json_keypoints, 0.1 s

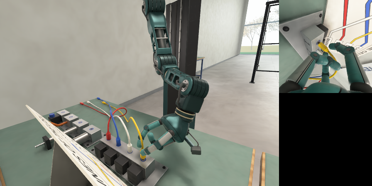R 372 405 86, 85 -14 -50, 50 -8 87, 30, tips 0 30 106, 17 10 153, -17 10 153. Base. Camera 540 733 387, -41 -86 -30, -89 44 -4
{"arm": {"points": [269.9, 422.1, 145.8, 359.9, 407.2, 64.0, 384.7, 403.3, 107.2], "thumb": [0.0, 29.6, 106.1], "index": [17.4, 10.1, 152.7], "middle": [-17.4, 10.0, 152.7]}, "base": [0.0, 0.0, 0.000]}

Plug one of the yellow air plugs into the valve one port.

{"arm": {"points": [269.9, 422.3, 145.5, 360.2, 407.5, 64.0, 384.6, 403.5, 106.8], "thumb": [0.0, 29.7, 106.0], "index": [17.2, 10.1, 152.8], "middle": [-17.3, 9.7, 152.7]}, "base": [-0.1, 0.0, 0.000]}
